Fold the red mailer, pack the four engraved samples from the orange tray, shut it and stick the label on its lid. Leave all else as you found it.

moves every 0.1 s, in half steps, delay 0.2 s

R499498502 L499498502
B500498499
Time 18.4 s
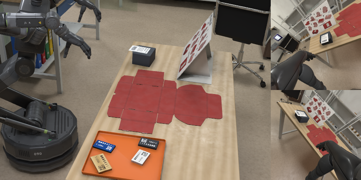C532 R438711656501600500599499515096t515488623i521606624m504606625r487607622l472604602e338662638 L443701753500600501401500484096t515512623i521394624m504394625r487393622l472396602e430663826

B500491496
B501482492
B501472487
L502500494 B501464483
B500456480
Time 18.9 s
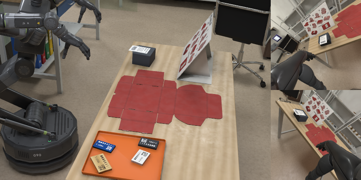C532 R437710648501600500599499513096t515488623i521606624m504606625r487607622l472604602e337662632 L444701745500600500401500486096t515512623i521394624m504394625r487393622l472396602e433663818

B500450477
B500444475
B501440473
B501438472
B500438471
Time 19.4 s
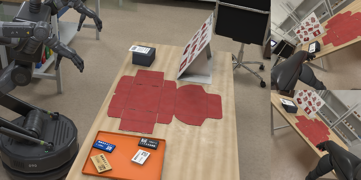C532 R432711614501600500600499505096t515488623i521606624m504606625r487607622l472604602e330662607 L448701710500600501400500495096t515512623i521394624m504394625r487393622l472396602e443663784

B500439471
B501441472
B501444474
B500448477
B500454479
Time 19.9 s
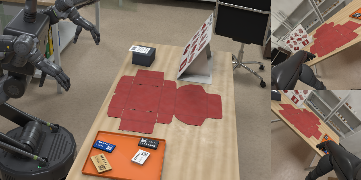C532 R422711575501600500600499494096t515488623i521606624m504606625r487607622l472604602e320662579 L447701669500600501400500505096t515512623i521394624m504394625r487393622l472396602e450663743

B501461482
B501469485
B501478490
B500487494
hold
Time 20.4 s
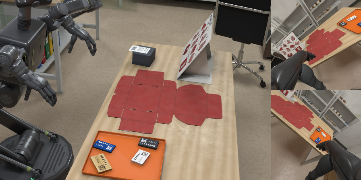C532 R414711552501600500599499488096t515488623i521606624m504606625r487607622l472604602e312662562 L445702644500600501401500511096t515512623i521394624m504394625r487393622l472396602e452663719

hold
hold
hold
hold
hold
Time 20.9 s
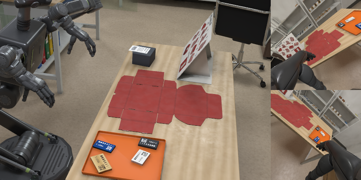C532 R413710551500600500599500488096t515488623i521606624m504606625r487607622l472604602e312662561 L445701643500600501401500512096t515512623i521394624m504394625r487393622l472396602e452663717

hold
hold
hold
hold
hold
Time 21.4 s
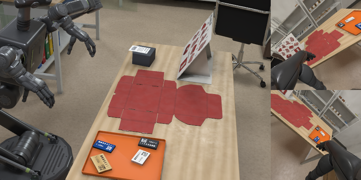C532 R413711551500600500599500488096t515488623i521606624m504606625r487607622l472604602e312662561 L445701643500600501401500512096t515512623i521394624m504394625r487393622l472396602e452663717

hold
L497500500498500503500
L492506497494500508500
L486510492489498514500e504506505
L480516487486498522500e504508505
L473516483480496530500e504510511
L465518477477494538500e509518512
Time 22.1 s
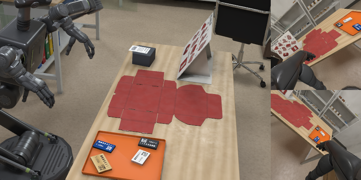C532 R413711551501600500599499488096t515488623i521606624m504606625r487607622l472604602e312662561 L442703641491599495401492511096t515512623i521394624m504394625r487393622l472396602e453664718

L457516473471490546500e511524516
L450512470468486553500e512530514
L444502468466482562500e515532524
L439490465465478571500e513536522
L437476463463474580500e513538527
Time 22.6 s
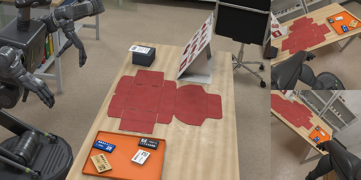C532 R413711551500600500599500488096t515488623i521606624m504606625r487607622l472604602e312662561 L429707632455584470411455508096t515512623i521394624m504394625r487393622l472396602e456670722

L443460463464468588500e511540528
L452442464466464597500e512546531
L466424465468458603500e510548530
L488412469472456611500e509552532
L515402474474454618500e507552535
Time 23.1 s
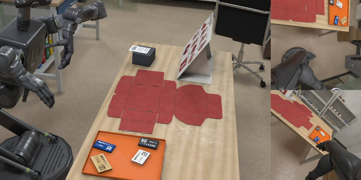C532 R413711551500600500599500488096t515488623i521606624m504606625r487607622l472604602e312662561 L415693621428521434464407510096t515512623i521394624m504394625r487393622l472396602e459680729

L544398481477452625500e504556538
L574400491480452630500e501558538
L604410500483454634500e498556536
L633430509485454638500
L653458519485456638500
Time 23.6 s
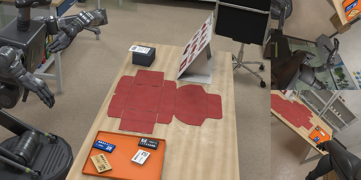C532 R413711551501600500599499488096t515488623i521606624m504606625r487607622l472604602e312662561 L430666615479451415556423531096t515512623i521394624m504394625r487393622l472396602e459693738

L666484531486456636500
L673512546484456635500
L670538559482456631500
L659560571481456626500
L645576580482456618500
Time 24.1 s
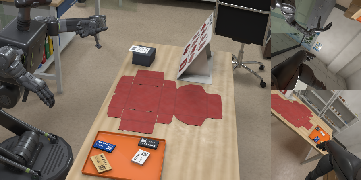C532 R413711551500600500599500488096t515488623i521606624m504606625r487607622l472604602e312662561 L474665624565470430576516563096t515512623i521394624m504394625r487393622l472396602e457705747

L624586588483456610500
L605596593482456601500
L583598596484456592500
L562598594486456586500
L545592591488458576500e481504533
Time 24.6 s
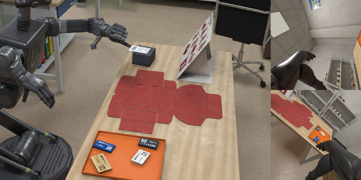C532 R413711551500600500599500488096t515488623i521606624m504606625r487607622l472604602e312662561 L504689646584536459506569572096t515512623i521394624m504394625r487393622l472396602e452711757

L528588583490462567500e483502530
L515580576491464558500e483502527
L507570568493468552500
L500556557495472544500
L496548549497476535500
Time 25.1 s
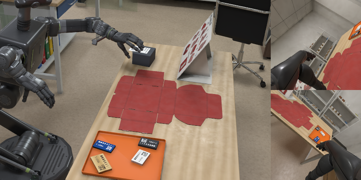C532 R414710551501600500599499488096t515488623i521606624m504606625r487607622l472604602e312662561 L510712667562575478446561558096t515512623i521394624m504394625r487393622l472396602e447713764

L495536536498482526500
L495524526498488519500
L498512516500494510500
L498504506499498504500
hold
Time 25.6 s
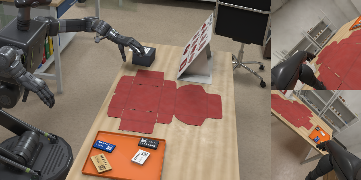C532 R413711551500600500599500488096t515488623i521606624m504606625r487607622l472604602e312662561 L509722675547587484427549548096t515512623i521394624m504394625r487393622l472396602e445713767

hold
hold
hold
hold
L499496502
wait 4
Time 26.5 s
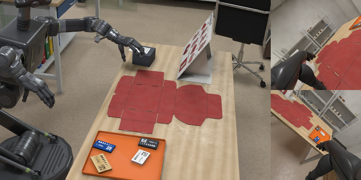C532 R413711551500600500599500488096t515488623i521606624m504606625r487607622l472604602e312662561 L509722675547587484426548547096t515512623i521394624m504394625r487393622l472396602e445713767

R502500501
R506502499500498500500e504508491
R511506498e510516480
R521510496498496499500e515522469
R528516496498494499500e523524460
R535520496497492498500e531530451
R542524497497492498500e538538446
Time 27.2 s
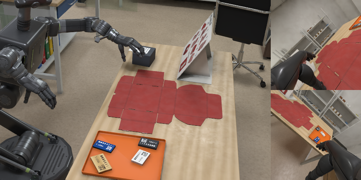C532 R417712550501600499599499490096t515488623i521606624m504606625r487607622l472604602e315666555 L509722675547587484426548547096t515512623i521394624m504394625r487393622l472396602e445714767

R552526497496492495500e547546440
R562528501496490495500e557550437
R570528507495490494500e565556436
R579530514494488491500e577560437
R586526519496488489500e585564443
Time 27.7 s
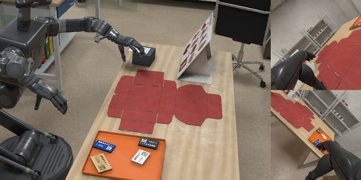C532 R431720549504600497600496499096t515488623i521606624m504606625r487607622l472604602e328677541 L509722675547587484426548547096t515512623i521394624m504394625r487393622l472396602e445713767

R591524528495488486500e593566449
R596522539495490486500e598568456
R599516548495490484500e603566465
R598514556496490482500e608564476
R597506564496490479500
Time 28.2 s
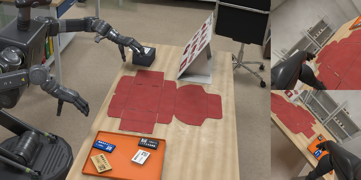C532 R452726555514599495599487507096t515488623i521606624m504606625r487607622l472604602e351694528 L509722675547587484426548547096t515512623i521394624m504394625r487393622l472396602e445713767

R592502571498492479500
R589496578500492477500 L498496503
R582490581501492478500e599548511
R574486582500492480500e592540516 L498498503
R565482581502492481500
